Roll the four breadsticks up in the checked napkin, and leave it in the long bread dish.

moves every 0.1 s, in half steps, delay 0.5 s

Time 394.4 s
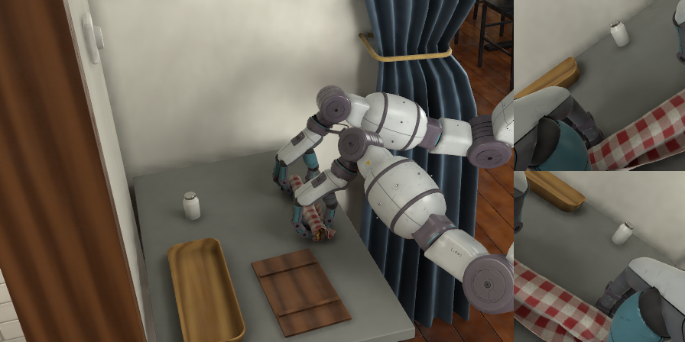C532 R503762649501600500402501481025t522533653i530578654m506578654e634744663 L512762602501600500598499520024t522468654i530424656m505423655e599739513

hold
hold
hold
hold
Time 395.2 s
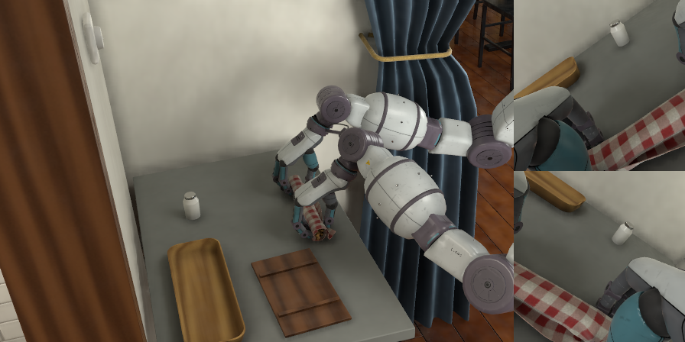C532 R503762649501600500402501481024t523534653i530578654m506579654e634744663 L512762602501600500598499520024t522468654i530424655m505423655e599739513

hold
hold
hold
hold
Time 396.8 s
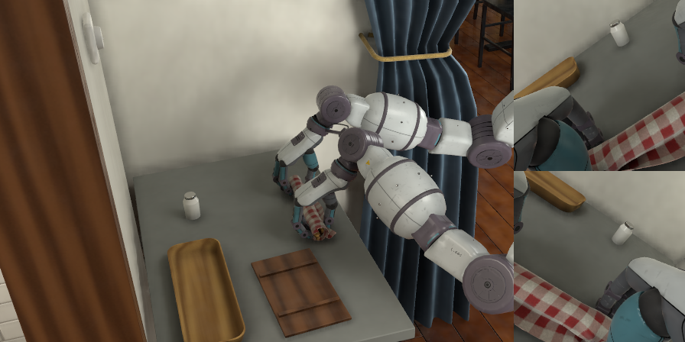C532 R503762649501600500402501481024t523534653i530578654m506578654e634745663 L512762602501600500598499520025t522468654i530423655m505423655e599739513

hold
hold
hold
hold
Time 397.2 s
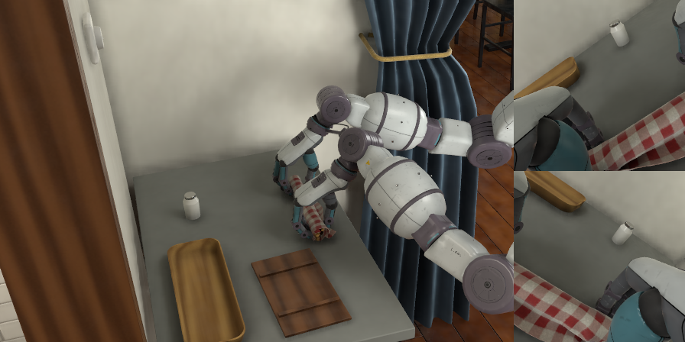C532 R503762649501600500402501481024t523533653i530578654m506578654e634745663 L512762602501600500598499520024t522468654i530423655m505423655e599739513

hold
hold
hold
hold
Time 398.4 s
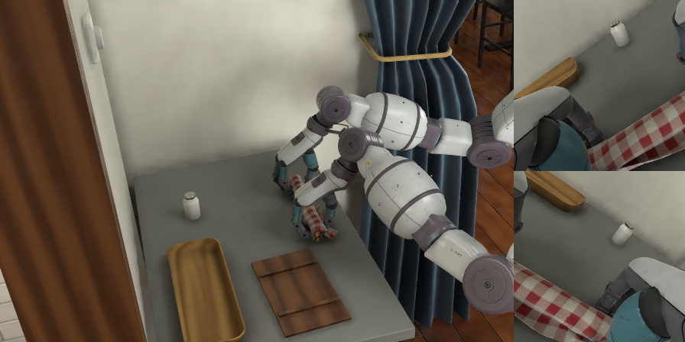C532 R503762649501600500402501480021t522535652i530577654m506577654e634745663 L512762602501600500598499520024t521468654i530423655m505423655e599739513

Rt500507499m500497500
Ri500494499
Rt500508498m500497499
Rm500497499
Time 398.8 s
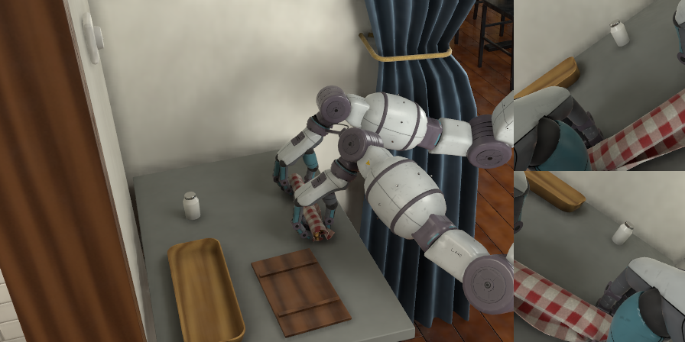C532 R503762649501600500402501481020t522536652i530577654m506577654e634745663 L512762602501600500598499520024t521468654i530423655m505423655e599739513

Ri500494499m500496499
hold
Rt500507499
hold
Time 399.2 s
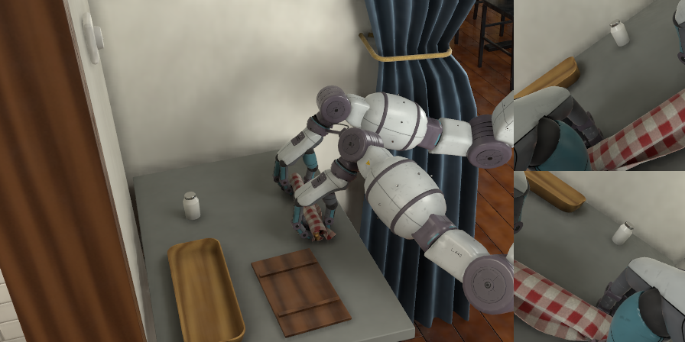C532 R503762649501600500402501480019t522537653i530576654m506576655e634745663 L512762602501600500598499520024t521468654i530423655m505423655e599739513

Rm500498499
Rt501506499i500494498m500498499
Rm500498500
Rm500498500
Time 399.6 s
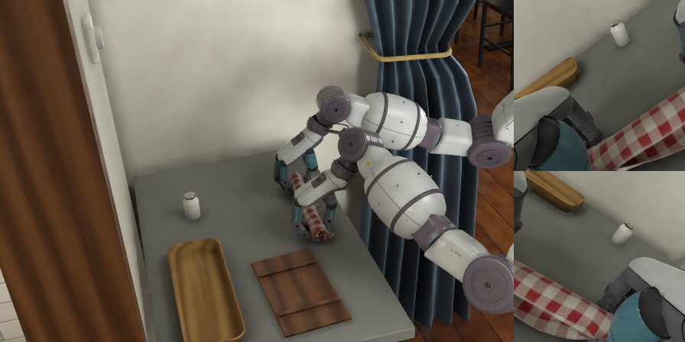C532 R503762650501600500402501481015t522539652i530574655m506574654e634745663 L512762601501600500598499520024t521468654i530423655m505423655e599739513

hold
Rt500504499i499495499m500499500
hold
Rm500499500
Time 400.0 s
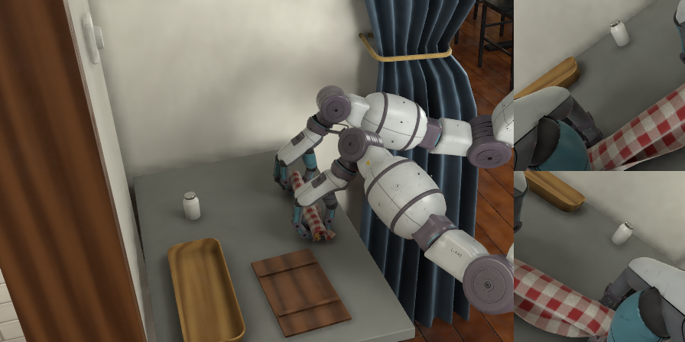C532 R503762650501600500402501481009t522543652i530573654m506572653e634745663 L512762601501600500598499520024t521468654i530424655m505423655e599739513

Rt500504499i500496499
hold
hold
hold
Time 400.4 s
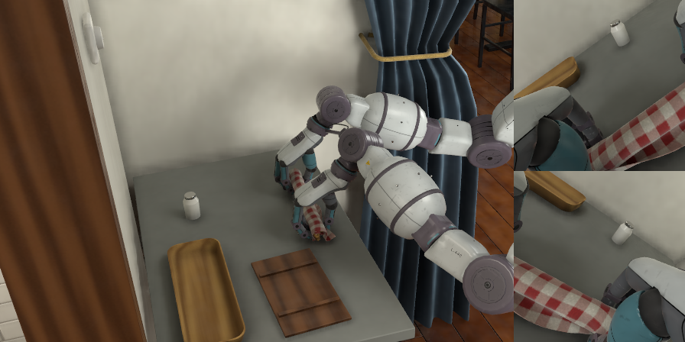C532 R503762650501600500402501481005t522545651i530570653m506570653e634745663 L512762601501600500598499520023t521468654i530424655m505423655e599739513

Rm500499500
hold
Lm500502499
hold
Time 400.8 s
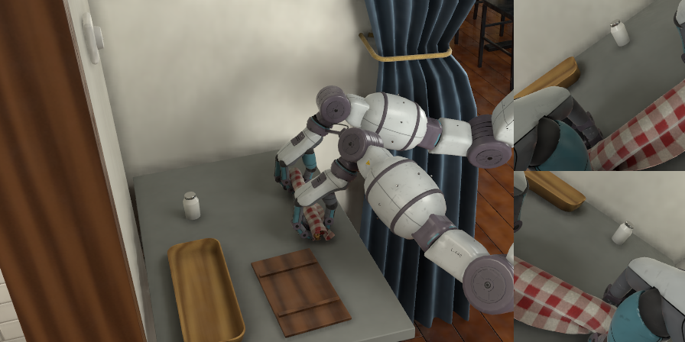C532 R503762650501600500402501481003t522546651i530569653m506570653e634744663 L512762601501600500598499520023t521467654i529424655m505423655e599739513

Lt500495499i500505499
Lm500501500
hold
Lt500494499m500502500
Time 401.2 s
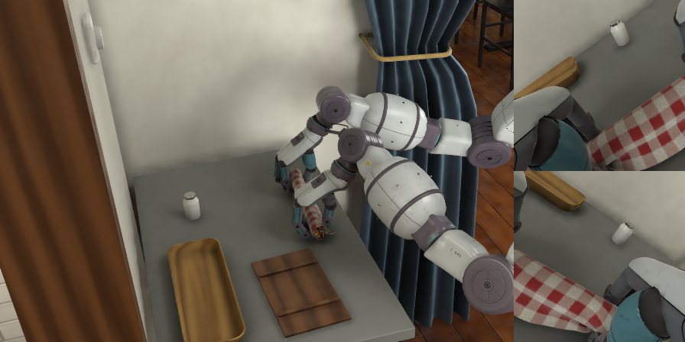C532 R503762650501600500402501481002t522547651i530568653m506569653e634744663 L512762601501600500598499520012t522460652i529428654m506426654e599739513

Ri500497500m500499500 Li500504499
Li500505499
Lt500494499m500502500
Rt500503500
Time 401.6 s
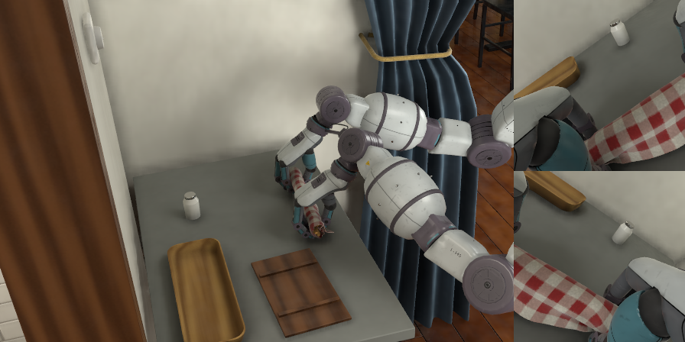C532 R503762650501600500402501481001t522547651i530568653m506569653e634744663 L512762602501600500598499520009t522458652i529429654m506428653e599739513

Rm500499500 Li500506498
Ri500497499 Lt501493498i500507498m500502499
Rt500504499
Ri500497499m500499500
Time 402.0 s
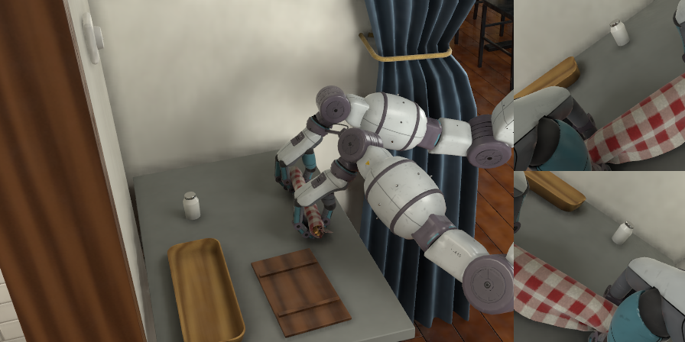C532 R503762650501600500402501481000t522547651i530567654m506568653e634744663 L512762602501600500598499520007t522457652i530430654m506429654e599739513

Rt500503499
hold
Rt500502500i500498500
hold
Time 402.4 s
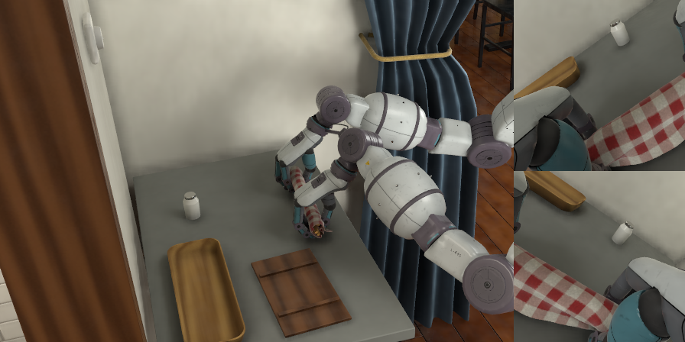C532 R503762650501600500402501481000t522547652i530567654m506567653e634744663 L512762602501600500598499520006t522457652i530431654m506430654e599739513

Rt500501500
hold
Rt500501500i500499500
Rt500500501i499500500m500501500
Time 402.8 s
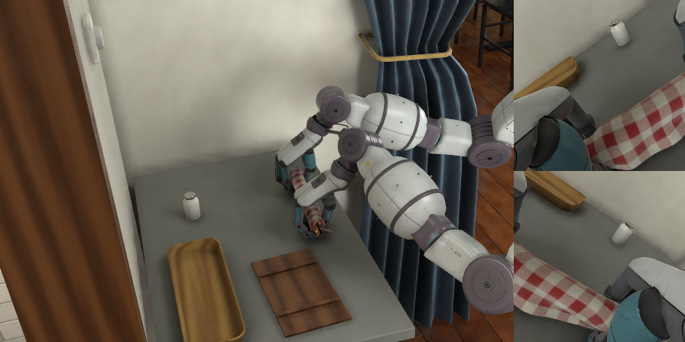C532 R503762650501600500402501481000t522548651i530567653m506566653e634744663 L512762602501600500598499520003t522455652i530432654m506431653e599739513

Rt500499501m500501501
Ri500501500
hold
hold
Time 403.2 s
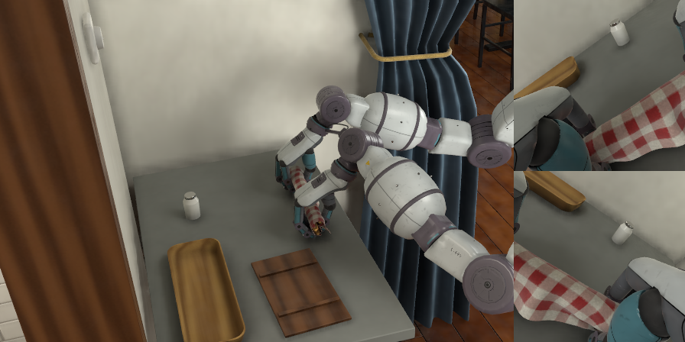C532 R503762650501600500402501481000t522546652i530566654m506566653e634744663 L512762602501600500598499520002t522455652i530432654m506431653e599739513

hold
Rt500499500
hold
hold
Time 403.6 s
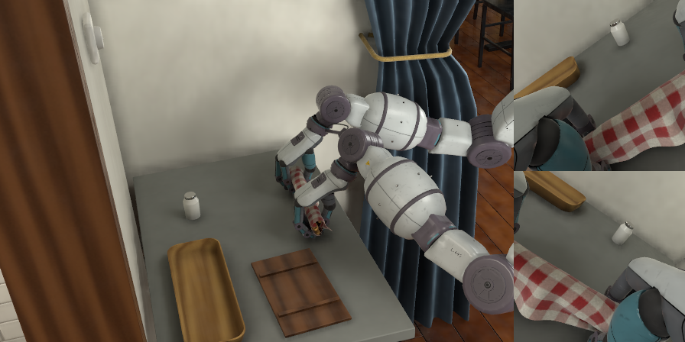C532 R503762649501600500402501481002t522545653i529567654m506568654e634744663 L512762601501600500598499520001t522454651i530433654m506431653e599739513

hold
hold
hold
hold
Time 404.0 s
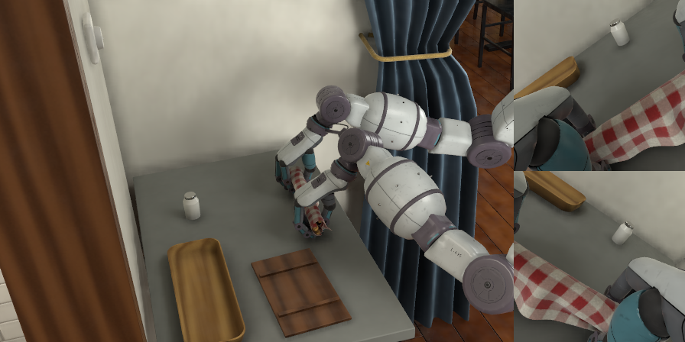C532 R503762650501600500402501481002t522545653i530568654m506568654e634744663 L512762601501600500598499520001t522454651i530433654m506431653e599739513

hold
hold
hold
hold
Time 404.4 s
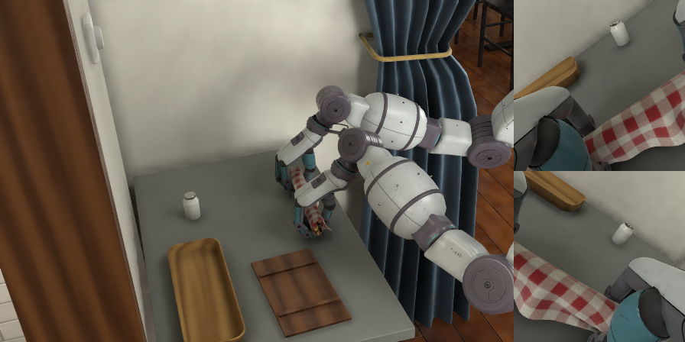C532 R503762650501600500402501481002t522545653i530568654m506568654e634744663 L512762601501600500598499520001t522454651i530433654m506431653e599739513

hold
hold
hold
hold
hold
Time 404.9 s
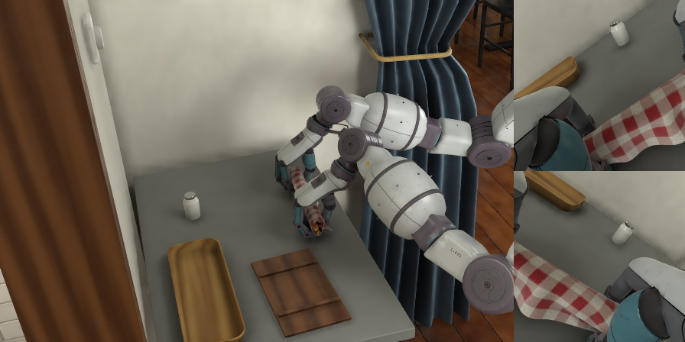C532 R503762650501600500402501481002t522545653i530568654m506568654e634744663 L512762601501600500598499520001t522454651i530433654m506431653e599739513

hold
hold
hold
hold
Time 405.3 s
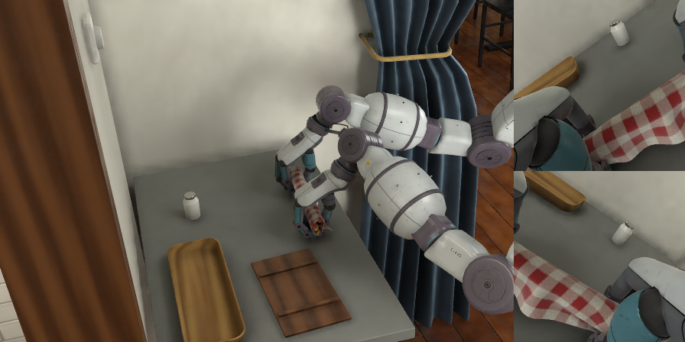C532 R503762650501600500402501481002t522545653i530568654m506568654e634744663 L512762602501600500598499520001t522454651i530433654m506431653e599739513

hold
hold
hold
hold
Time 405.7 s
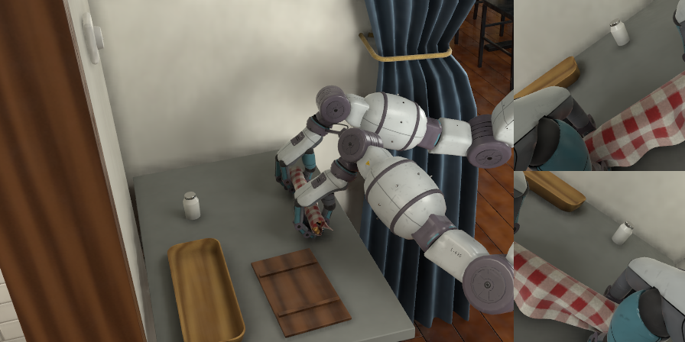C532 R503762650501600500402501481002t522545653i530568654m506568654e634744663 L512762601501600500598499520002t522454651i530433654m506431653e599739513

hold
hold
R500494500 L500490500
R500484500 L502480499
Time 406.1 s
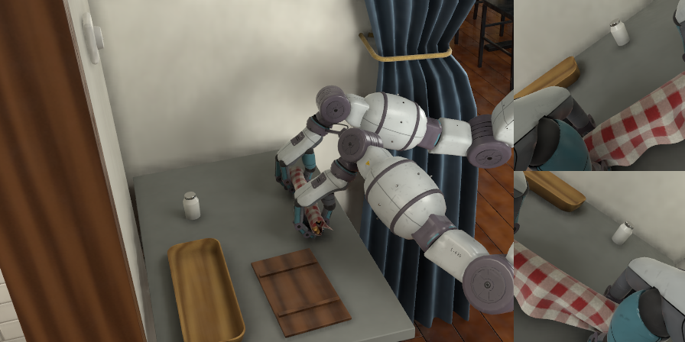C532 R503762650501600500402501481002t522545653i530568654m506568654e634744663 L512762601501600500598499520001t522454651i530433654m506431653e599739513

R500474500 L501472497
R499472498499500503500 L499470496499502503500
R496464495500500504500 L496464495
R493456492500500504500 L493458494500500504500
R493458492500500504500 L492460495500500504500
R498470494499500503500 L493470494499500503500
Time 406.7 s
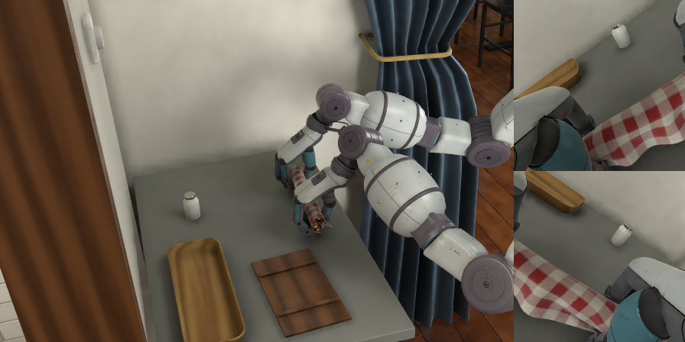C532 R503760649501600500402501481003t522544653i530568654m506568654e633744663 L512759601501600500598499520001t522454651i530433654m506431653e598738513

R499482496 L499484496
hold
hold
hold
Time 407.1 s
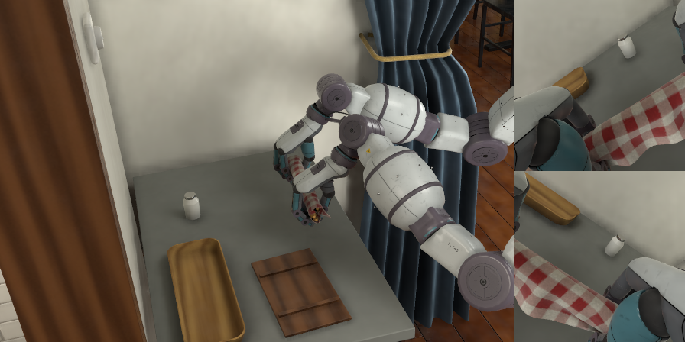C532 R502751648498600500402498481003t522544653i530568654m506568654e631743663 L511751600498600500598502520001t522454651i530433654m506431653e596736513

hold
hold
L500500500
hold
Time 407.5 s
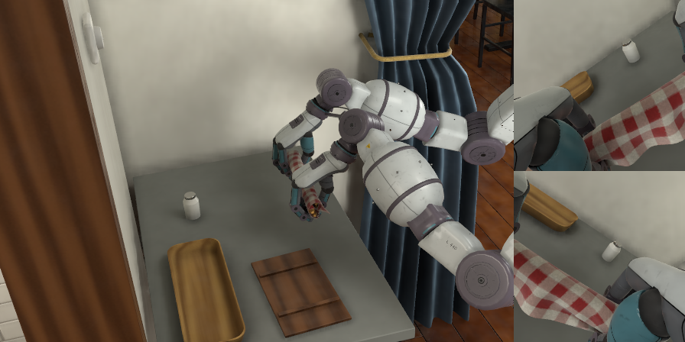C532 R502748648497600500402497481003t522544653i530568654m506568654e630742664 L511748600498600499598502520001t522454651i530433654m506431653e595735513

hold
R495500491499500503500 L493498492499500503500
R483498479 L481496479500500504500e491494478
R469494458500500504500 L467494459500500506500
R455490438499498509500 L455490442498500507500
R444490427499498509500 L448488430498500507500
R439488425499500509500 L444486427499500509500
R440486426497500510500 L444488427500500511500e491486443
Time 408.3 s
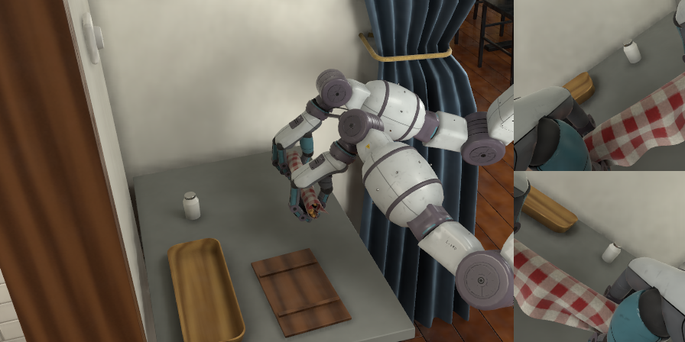C532 R501748646496600499402496481003t522544653i530568654m506568654e630742663 L510748599497600499598504520001t522454651i530433653m506431653e595735513

R443486428498500511500 L445488429499500509500
R443486428498500511500 L445490429499500509500
R443490428498500511500e462482474 L444492427498500511500
R442492432500500511500e463474493 L447496428498500511500
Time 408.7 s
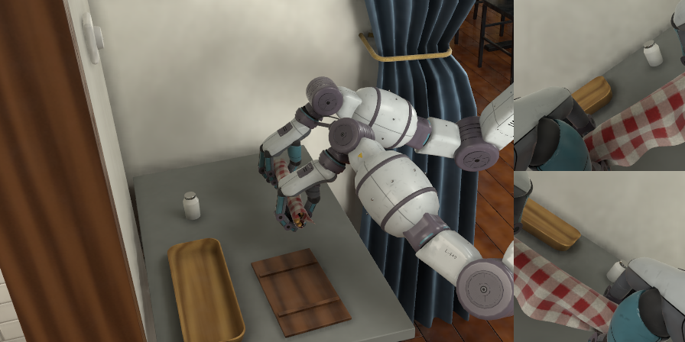C532 R491746633492600498402491480003t522544653i530568654m506568654e623742656 L499745585491600498598509520001t522454651i530433653m506431653e593733504

R444498438499498509500e463470503 L448498432499500509500
R448504441497498508500e465472498 L448502436498500507500
R448508443497500508500e465470498 L447506439498500507500
R448506441497500510500e465470492 L446506441499500509500
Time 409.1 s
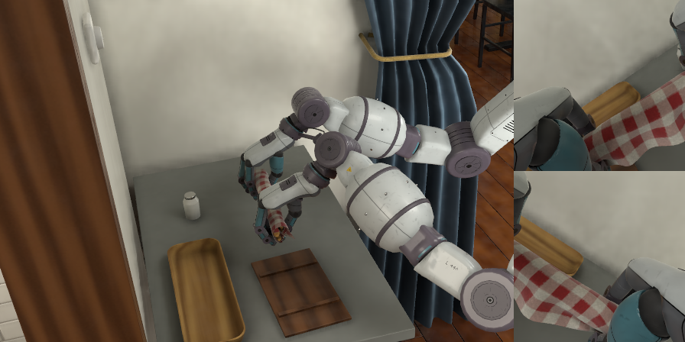C532 R477743617484599496403484480003t522544653i530568654m506568654e614739645 L487743570485599497597516520001t522454651i530433653m506431653e591730493

R448506443499500509500e463466493 L448506441
R450510442498500507500e461460498 L450508442500500506500
R451508444497498508500e461460493 L450506442499500509500
R452512446497498508500e465472470 L450510442499500509500m500501500
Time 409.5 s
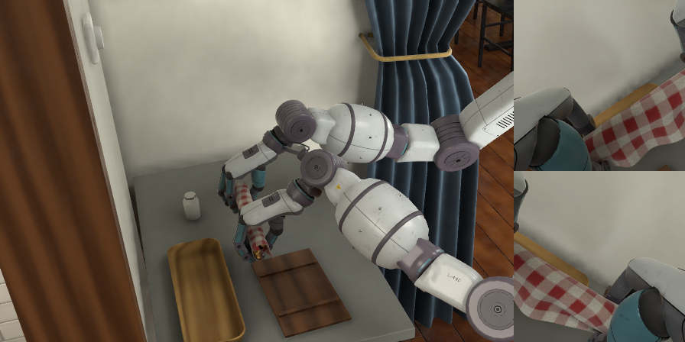C532 R465743603479598495404479480003t522544653i530568654m506567654e605733644 L475743555479598495596522520002t522454651i530433654m506431653e591728484

R451512444498500507500e469478452 L448512441498500507500
R449510440498500507500 L449510440498498507500
R449510440499500509500 L449508440499498509500t500497500
R457510450498500507500 L457508450500500506500
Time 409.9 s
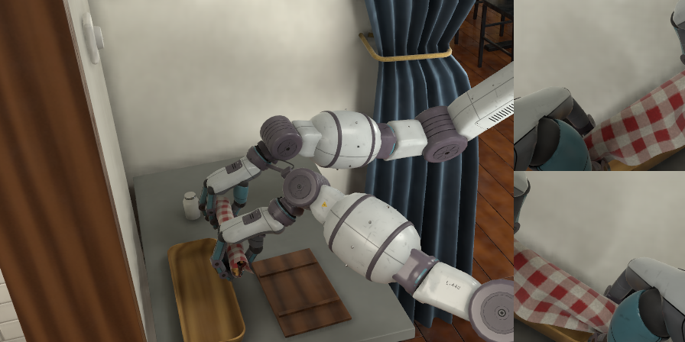C532 R454745590474596495406474480004t522544653i530568654m506567654e596725642 L463744542474596494594526520000t523453651i530434653m506431653e590725479

R469506463498500505500 L469506463500500504500i500502500
R481500479500500504500 L482500481500500504500i500503500m500501500
L493500494e500494494
R499500503 Lt500499500i500502500
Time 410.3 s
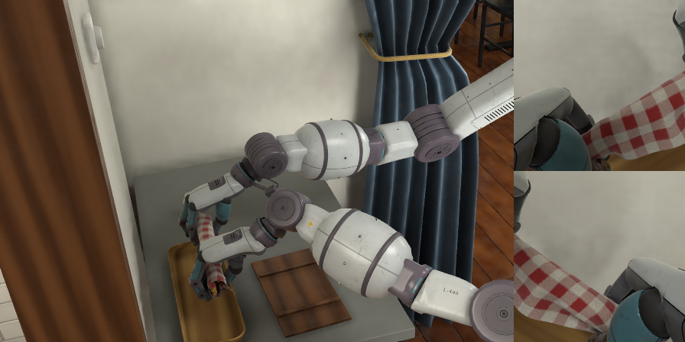C532 R442747577470595493407469479003t522544653i530568654m506567654e588718633 L452746529470595493593531520000t522452651i530435653m506432653e588722475

Lt499500501i500501500m500500501
Lt499501501
L500502500i500501500
Lm500501500
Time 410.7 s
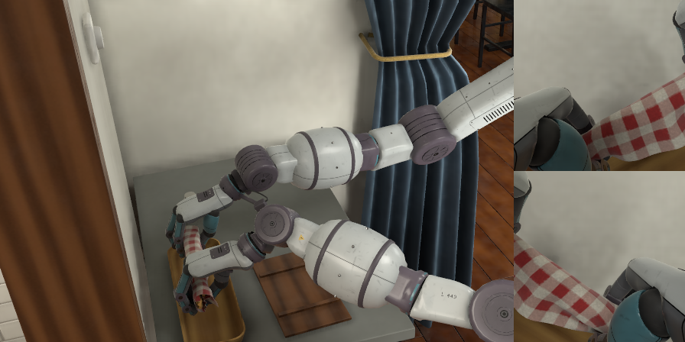C532 R436748570467594493408466479003t522544653i530568654m506567654e584714624 L446747522467594493592534520000t522452652i530435654m506432653e588720473

hold
hold
hold
Lt499500500
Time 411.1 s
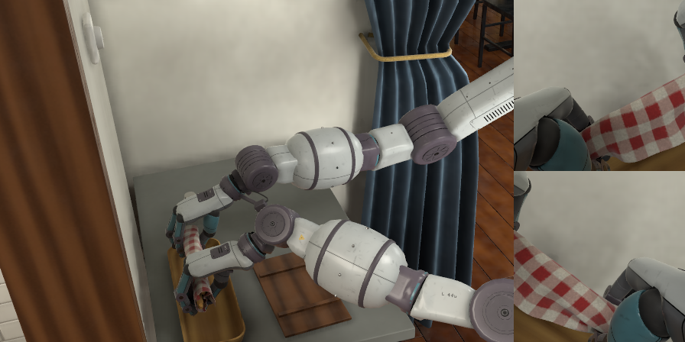C532 R436748570467594493408466480003t522544653i530568654m506567654e584714623 L446747522467594492592534520000t522454653i530435654m506433654e588720473

hold
hold
hold
hold
hold
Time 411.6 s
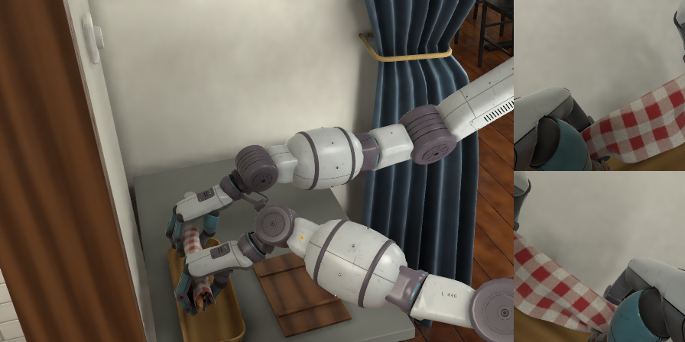C532 R436748570467594493408466480003t522544653i530568654m506567654e584714624 L446747522467594492592534520000t522454653i530434655m506433654e587720473

Li500501500
hold
hold
Lt500499500
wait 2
R500502500 L500502500
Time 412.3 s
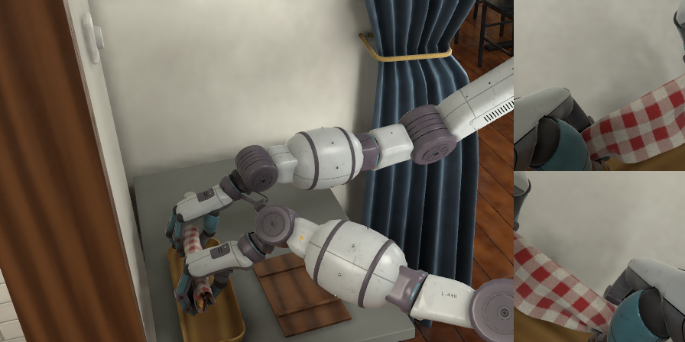C532 R436748570467594493408466480003t522544653i530568654m506567654e584714624 L446747522467594492592534520001t521455653i530434655m506434654e587720473

R496514501 L498514501
R493528503 L496530501
R493536503500498500500 L494538502
R496534501 L494536502500498500500
R498528501 L497528503
R499524498 L500524500
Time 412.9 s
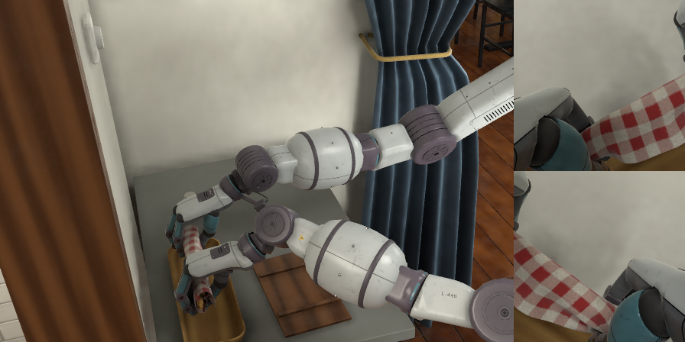C532 R436748570467594493408466480003t522544653i530568654m506567654e584714623 L446748522467594492592534520001t521455653i530434655m506434654e587720473

R499522498 L502522499
R499522498 L500520500
L500512500
R500508500 L498504501
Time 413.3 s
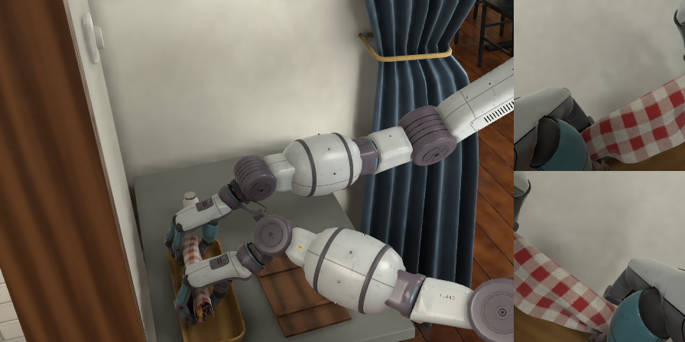C532 R435756571467594493408466479003t522544653i530568654m506567654e583713622 L445755523467594492592534521001t521455653i530434655m506434654e588721475

hold
hold
hold
hold
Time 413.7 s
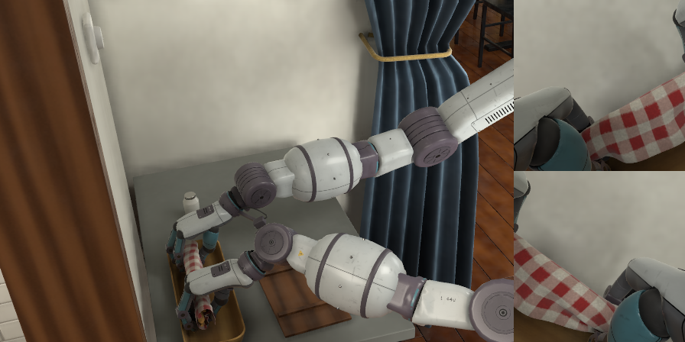C532 R435760570467594492409466479002t521545653i530568654m506567654e584714620 L445759523467594492592534521001t521455653i530434655m506434654e589723477

hold
hold
hold
hold
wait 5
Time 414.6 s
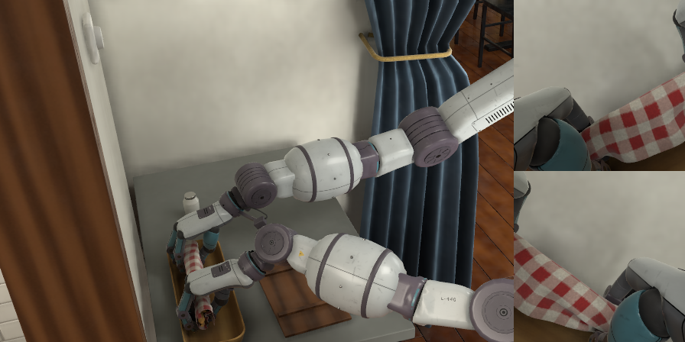C532 R435760571467594492408466479001t521546652i530568654m506567654e584714620 L445760523467594492592534521001t521455653i530434655m506434654e589723477

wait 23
R500506500500500496500 L500502500502500495500
R500504500502500489500 L500500500502500489500
R500500500505500479500 L498496501505500479500
R502500499506500472500 L500496500506500470500e467464508
R502498499507500467500e457426471 L501496502507500467500
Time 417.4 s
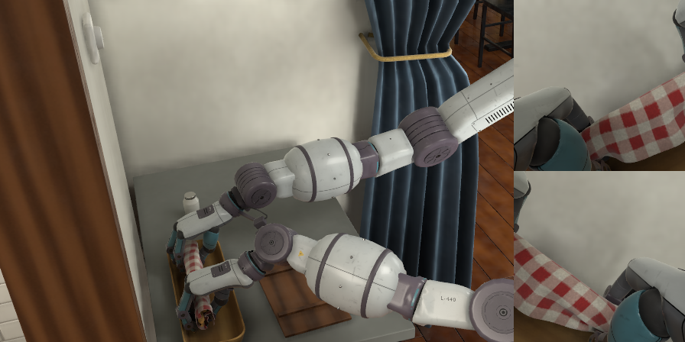C532 R435760570467594492408466479002t521545652i530568654m506567654e584714620 L445760523467594492592534521001t521455653i530434655m506434654e589723477

R504500500507500467500e454414468 L503498501508502469500
R503500503507500474500 L503500501506502476500
R503498501504500483500 L502500499504500481500
L504502499
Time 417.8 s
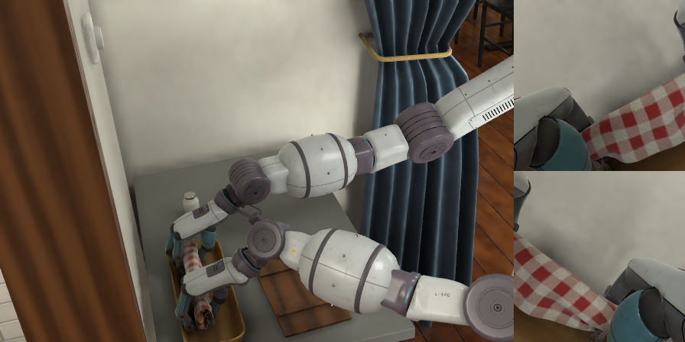C532 R435760571477597495405477478002t521545653i530568654m506567654e581710619 L445759523478597495595523522001t521455653i530434655m506434654e586721478

R500498500501500497500
hold
hold
hold
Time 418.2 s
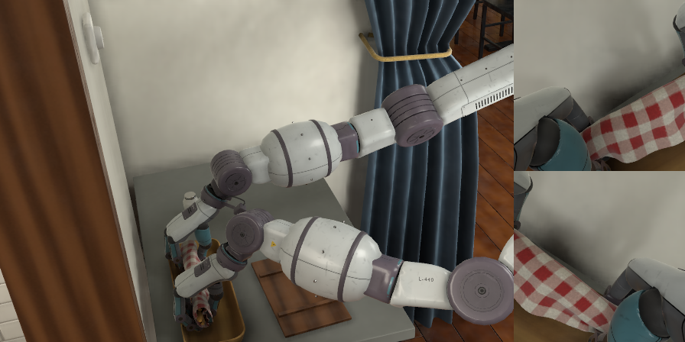C532 R437760571498600499403498477003t522544653i530568654m506567654e572693612 L447760523497600499598503522001t521455653i530434655m506434654e579713481

hold
R501502502
hold
hold
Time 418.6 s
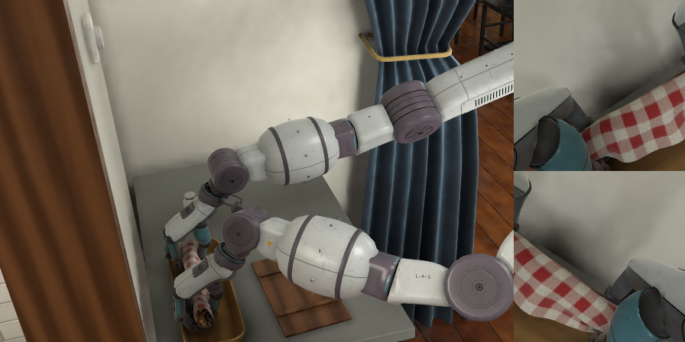C532 R437760571500600500403500477003t522544653i530568654m506567654e571690609 L447759523500600500598500522001t521455653i530434655m506434654e578712482

R500502500
hold
hold
hold
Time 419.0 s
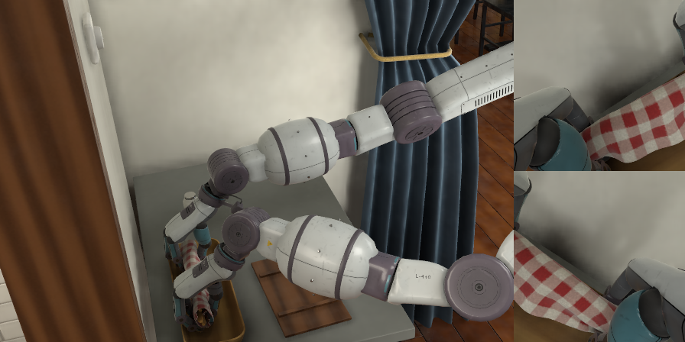C532 R437760571500600500403500477003t522544653i530568654m506567654e571690609 L447759523500600500597500522001t521455653i530434655m506434654e578712482

R502500499t500498500i500502501m500502500e499498509 Lt500501500i500499500m500498501
R503500501t500489501i500513502m499513501e499498513 L502502499t500511500i500487501m500486501
R503500501t500479501i500518501m500524501e501500513 L504502500t500521500i500477501m500475501
R504502499t500478500i500520500m500520500e501504513 Lt500523500i500475500m500479500
R504500499i500518499m500516499e501504513 L504500500i500482499m500483500
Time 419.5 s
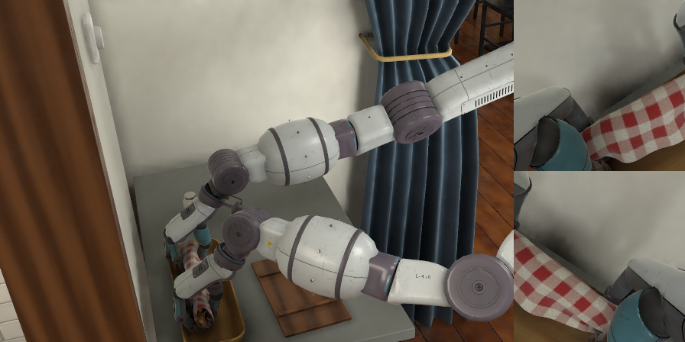C532 R437760571500600500403500477003t522544653i530568654m506567654e571690609 L447759523500600500597500522001t521455653i530434655m506434654e578712482

R504500500m500509499e502502512 L504500500i500490499m500490500
R505500502m500507500e502502512 L505500502
R506502500e501504515 L505500502
R506502500m500501500e501506515 L505500502
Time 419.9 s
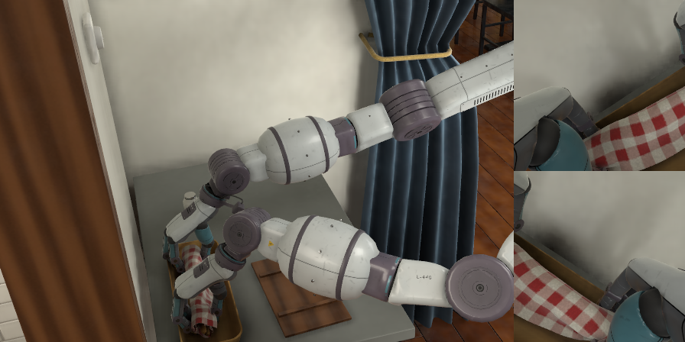C532 R438760571500600500403500477032t522530654i530582656m506584655e571690611 L447760523500600500598500522031t521469654i530418656m505416655e579713482

R505502502t500499500 L504500500
R505502502 L504500500m500501500
R507502502 L505500502
R507502502t500498500 L507500502
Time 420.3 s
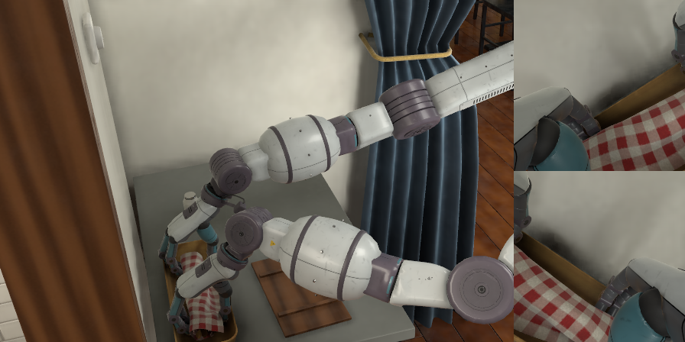C532 R439760571500600500403500477055t521520653i530596655m506596654e571690614 L448759524500600500598500522056t521480653i530404655m505403655e579713481

R505502502 L506500500
R505502502t499497501 L504500500
R505502502 L503500501
hold
